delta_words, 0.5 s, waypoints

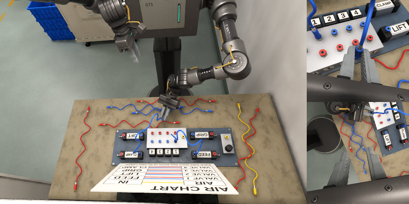R -132 552 536, 20 97 -12, -16 -9 -98, 30. L -42 910 415, -36 63 -68, -85 8 52, 12. Base. Camera 1048, -9 87 49, 99 11 0

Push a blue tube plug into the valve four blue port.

R left 1 L left 56 down 13 near 66 tipnear 12 ccw 17 tipleft 10 close 12 B500500500
